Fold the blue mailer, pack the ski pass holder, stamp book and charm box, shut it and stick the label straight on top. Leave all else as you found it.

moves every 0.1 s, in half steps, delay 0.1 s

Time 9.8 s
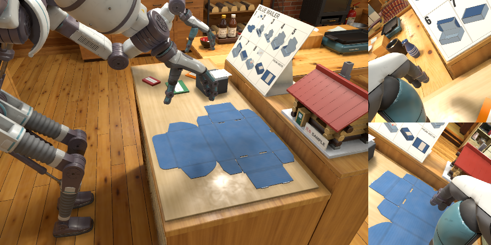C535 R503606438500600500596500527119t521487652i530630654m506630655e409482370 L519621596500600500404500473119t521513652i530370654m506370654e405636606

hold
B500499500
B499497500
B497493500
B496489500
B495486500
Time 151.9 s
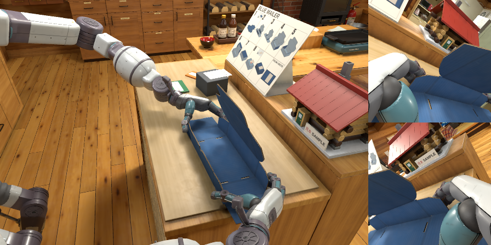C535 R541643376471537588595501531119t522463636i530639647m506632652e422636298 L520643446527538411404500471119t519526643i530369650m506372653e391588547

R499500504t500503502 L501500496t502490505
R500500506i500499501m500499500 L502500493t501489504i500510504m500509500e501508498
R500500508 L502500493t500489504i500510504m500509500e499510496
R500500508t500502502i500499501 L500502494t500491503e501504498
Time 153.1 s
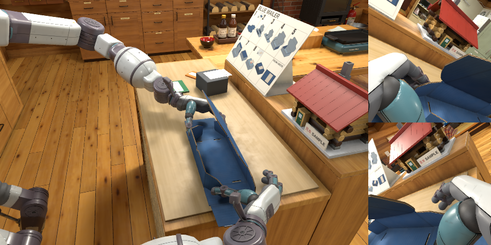C535 R541643380471537588595500531119t521471643i530634649m506630652e421637299 L521643443527538411404500471107t520512651i530382656m506386655e393588546

R500502500t501504501i500497501m500498501 L499502498t501492504i500508499
Rt500503501i500497502m500497502 Lm500508500
Rt500502502m500496502
Rt500505502i500495503m500495501 Lt500495501i500501500m500503500
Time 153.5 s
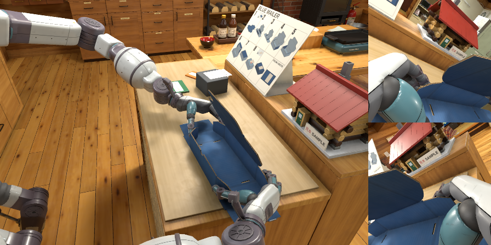C535 R541643380472537588595500531119t521475644i529631651m506628654e421637299 L520643443527538411404500470095t521507654i530390655m506394654e393588546

Rt500506502i500495503m500495501 Lt500497501
Rt500507502i500494503m500495500 Li500501500
Rt500509504i500491504m500492500
Rt501510504i500492503m500492500 Lt500498500
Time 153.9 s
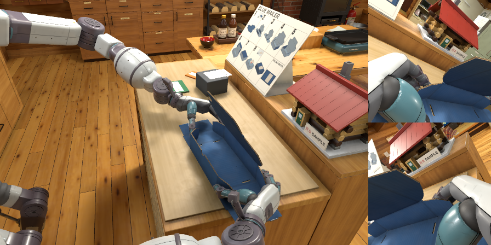C535 R541643380472537588595500530119t521480647i529626654m506623655e421637299 L520643443527538412404500470092t521505654i530391655m506395654e393588546

Rt500511504i500493502m500492500
Rm500493500
Rt499503501i500501500m500494500 Li500501500m500502500
Rt498497499i500507498m500497500
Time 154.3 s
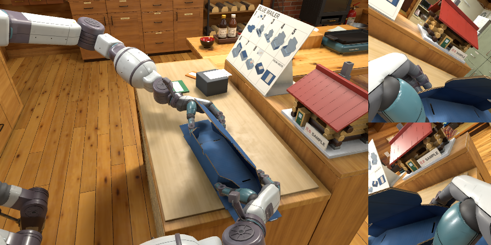C535 R541643379471537588595500531111t522487650i529617657m506619655e421637299 L520643443528538412404500470090t521504654i530391655m506396654e393588546

hold
Ri500503499 Lt499498500i500501499
Rt500501500
Rt500502501m500499500 Lm500502500
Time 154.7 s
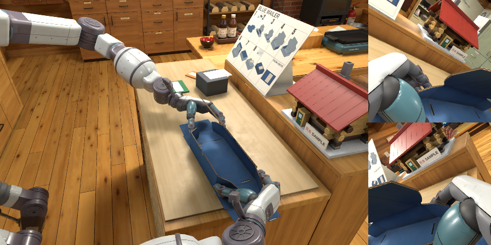C535 R541643380472537588595500531117t521482648i529619657m506618655e421637299 L520643443528538412404500470089t520504654i530392655m506396654e393588546

Lt500497500i500502500m500503500
Li500495500
Li501488499
Rm499499500
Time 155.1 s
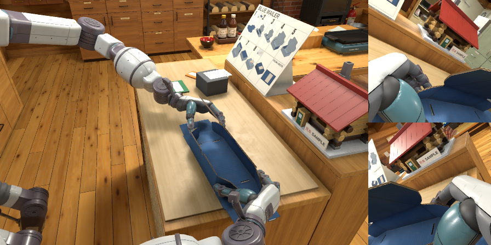C535 R541643380471537588595500531116t521482649i529618657m506618655e421637299 L520643443528538412405500470091t520503654i530388654m506396654e393588546

Lt501498501i501490499
Li500494499
Rm500499500 Li500495500
Li500496500
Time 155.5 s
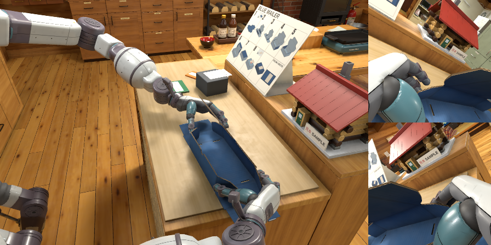C535 R541643380471537588595500531116t521482649i529618657m505618655e421637299 L520643443528538412404500470095t520503654i530378653m506397655e393588546

Li500497500
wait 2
Rt500501500i500502499
Rt500501500i500501500m500499500
Rt500499500m500501500
Rt500499500
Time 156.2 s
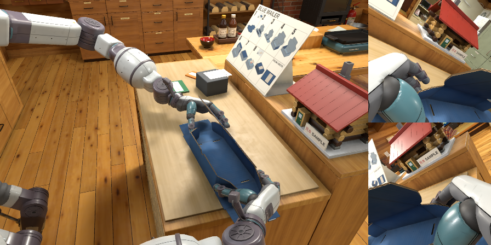C535 R541643380471537588595500531116t521481649i529618657m506618655e421637299 L520643443527538412404500470097t520503654i531374653m506397655e393588546

Rt500499499i500502499m500502500
Rt500499499i500502499m500502500
Rt499497497i500507498m500504500
Rt501493495i500512495m500511500
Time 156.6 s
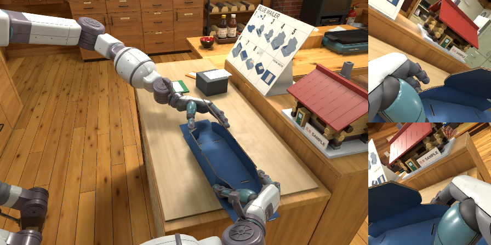C535 R541643380472537588595500531119t521478647i529618657m506620655e421637299 L520643443527538411404500470097t520503654i531374653m506397655e393588546

Rt504488493i501524489m500517496
Rt502486491i501528483m500515493 Li500496499
Rt499492494i501524482m500515490
Rt498497498i500510493m500512492
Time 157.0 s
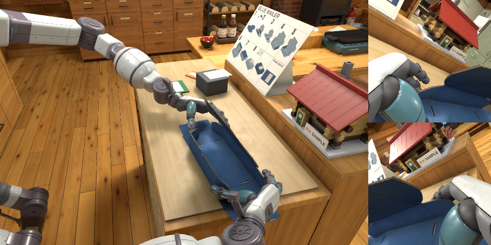C535 R541643380472537588595500530119t523464639i530643645m506637650e421637299 L520643443527538411404500470097t520503654i531372653m506397655e393588546

Rt499501500i500500501 Li500498500
Li500498500
R499500498t500500501 Li500498500
R502500493t500501501
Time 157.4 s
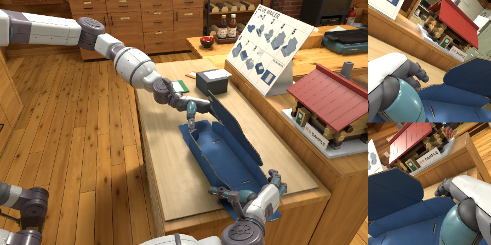C535 R541643380472537588595500530119t521463638i530648642m505647643e421637299 L520643443527538412404500470099t520503654i531369652m506397655e393588546

R504502486500498500500t500500501
R505502482t500501501
R504504478500496500500t500502501e507488494
R503502476t500503501e506488492
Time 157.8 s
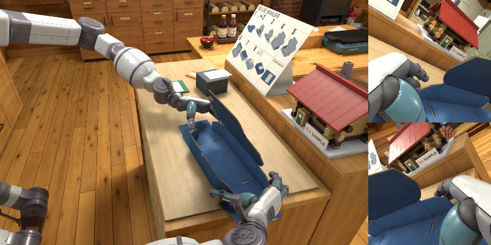C535 R541643377471537588595500531119t521465640i530647642m505647643e422636298 L520643443528538412404500470099t520502654i531368652m506398655e393588546

R504502478500496500500t500503501e507490494
R501502483t500503501
R503500489
hold
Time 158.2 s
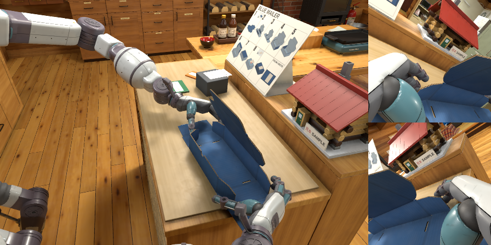C535 R542644373469537587594500534119t521468641i530647642m505647643e423634297 L520643443528538412405500470099t521502654i531368652m506398655e393588546

hold
R500500500
hold
L500500500499500498500
R502500499500498500500 L500500500501500498500
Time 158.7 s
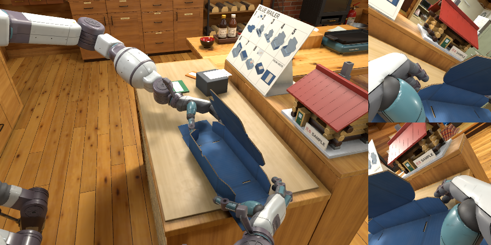C535 R542644372469537587594500534119t521469641i530647642m505647643e423634297 L520643443528538412404500470099t521502654i531368652m506398655e393588546

R502500499500496500500 L500502500505500494500
R503498497500496500500 L499502498506500492500
R503498495500496500500 L499506498506500492500
L500504500507502489500
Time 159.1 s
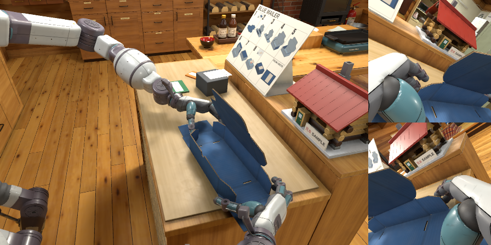C535 R542644372467537587594500535119t521469641i530647642m505647643e424634298 L520643443529539412405504471099t521502654i531368652m506398654e392589546

R502502499500498500500 L500504500507502489500
L498506501508502491500i500495498
L498504501508500491500
L498504501505500490500
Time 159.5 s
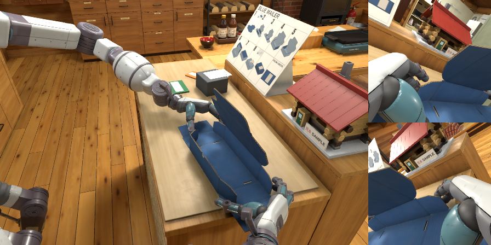C535 R543644372466537586593500537119t521469641i530647642m505647643e425633298 L520644443531542415405513473100t521502654i531366651m506398654e390593545

L498504499505502490500
R500500500 L498508501504502493500
L500506500505500494500
hold
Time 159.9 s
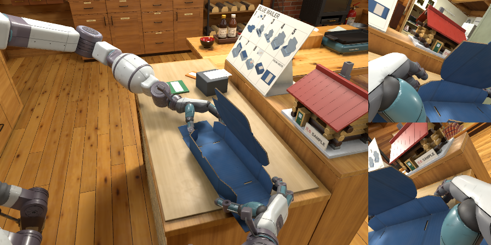C535 R542644372466537586593500537119t521469641i530647642m505647643e425633298 L520645444532543416405519474101t525502655i531363650m506398654e389597545

L501504498
hold
hold
R504500499500498500500 L499508498
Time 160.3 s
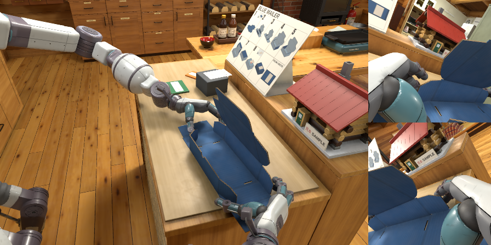C535 R542644372466537586593500537119t521469641i530647642m505647643e425633298 L520645444533544416406520474101t526502655i531363650m506398654e389596545

R507500496 L499510496
hold
hold
hold
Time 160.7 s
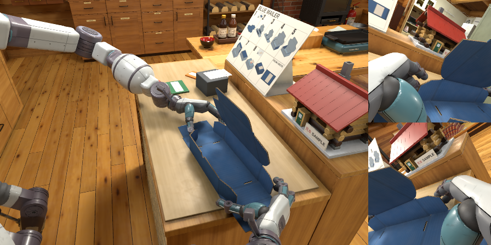C535 R543643371465537586593500538119t521469641i530647642m505647643e426632299 L520645444532544416406520474100t527501655i531363650m506398654e388597545

Rt491504503m500494505
Rt493515508m500488505
Rt492514507m500487504
Rt491516505m500486503
Rt489513502m500488503
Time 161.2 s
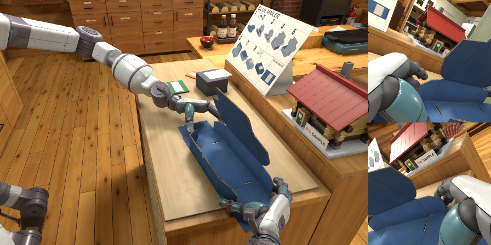C535 R543643371465537586593500538119t511484649i530647642m506633649e426632299 L520645444532544416405520474100t527501655i531363650m506398654e388597545

Rt490511501m500489503
Rm500489503
Rm499489502
Rt499497499m499489502
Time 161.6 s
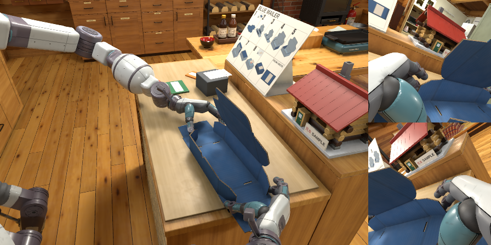C535 R543643371465537586593500538119t502494650i530647642m506622652e426632299 L520645444532544416405520474100t527501655i531363650m506398654e388597545

Rt502495499m499488501
Rt503498500m500488501
Rt501504501m501489501
Rt499514502m502489501
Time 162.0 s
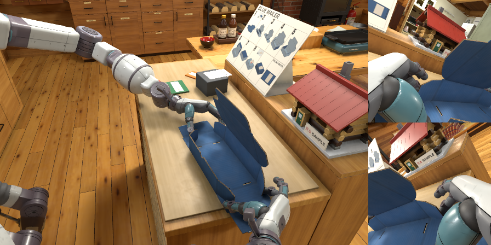C535 R543643371465537586593500538118t504490649i530647642m505610653e426632299 L520645444532544416405520474100t527501655i531363650m506398654e389597545

Rt499522502m502490501
Rm501489501
Rm500489500
Rm499490499
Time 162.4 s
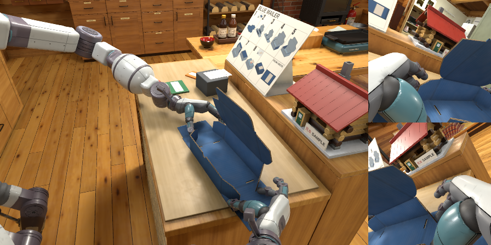C535 R543643371465537586593500538096t503507651i530647642m507599655e426632299 L520645444532544416406520474100t527501655i531363650m506398654e389597545

Rm499496499
Rm498503498
hold
hold
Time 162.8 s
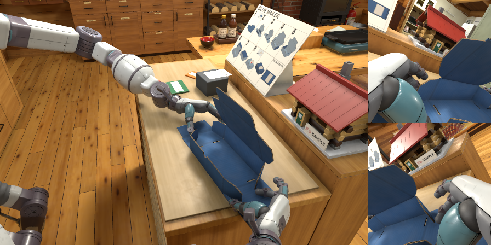C535 R543643371465538586593500538091t503510651i530647642m505595653e427632299 L520645444532544416406520474100t527501655i531363650m506398654e389597545

hold
hold
R501498502t519494502i500497502m501502502
R501496502i500494505
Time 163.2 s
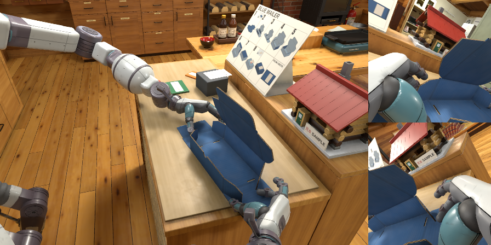C535 R543643371465538586593500538092t503510651i530647642m504597653e427632299 L520645444533544416406520474100t527501655i531363650m506398654e389597545

R502494506500498500500i500491506
R504496507500496500500i500489507m501500500
R505498511500494500500i500489507 L499508498
R505502511500494500500i500489506
